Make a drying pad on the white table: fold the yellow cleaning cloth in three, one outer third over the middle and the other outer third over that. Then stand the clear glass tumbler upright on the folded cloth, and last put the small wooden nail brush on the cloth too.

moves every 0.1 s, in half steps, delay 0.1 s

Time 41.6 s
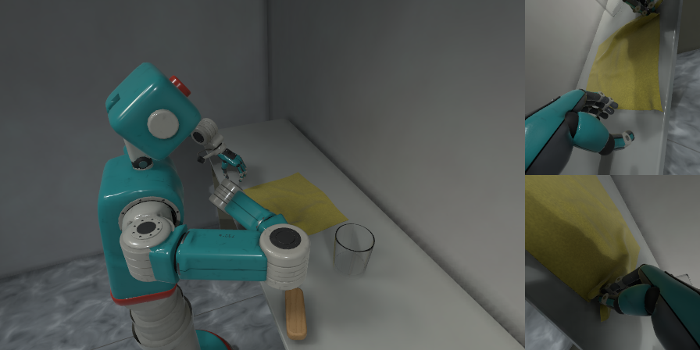C534 R497630383500600500593501537000t510525583i513532583m504532583r492529581l482530572e506593330 L476623433500600500403500525032t510490582i514448582m503448583r492448580l482446573e409579455

L494508481500520502500
L495514475500528500500
L495516473500530500500
L493516475500530500500
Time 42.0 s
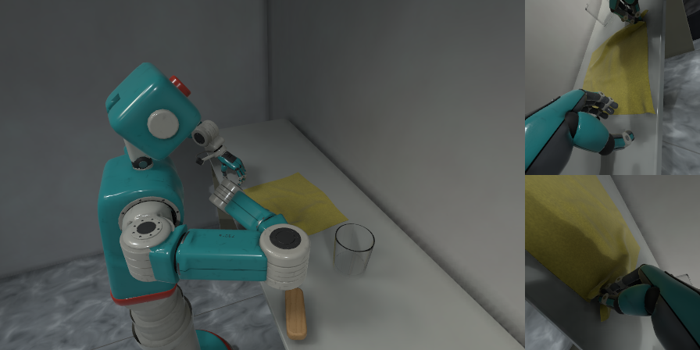C534 R497630383500600500593501537000t510525583i513532583m504532583r492529581l482530572e506593330 L475625429499600500408500539032t510490582i514448582m503448583r492448580l482446573e411582456

L493516477500530500500
L494520479500524500500
L498526486500514500500
L497524492
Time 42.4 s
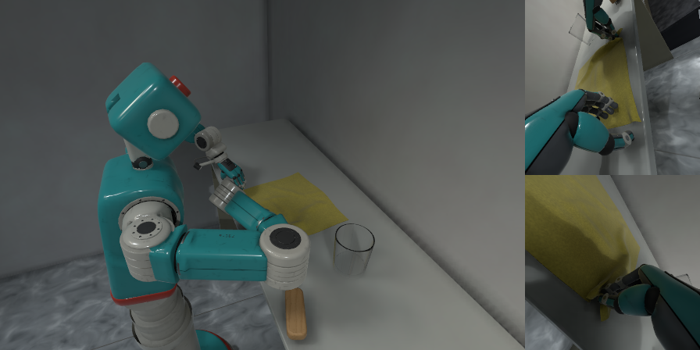C534 R497630383500600500593501537000t510525583i513532583m504532583r492529581l482530572e506593330 L475629425499600500417500555032t510490582i514448582m503448583r492448580l482446573e413586457

L496514496
hold
Li500500501m500499501
hold
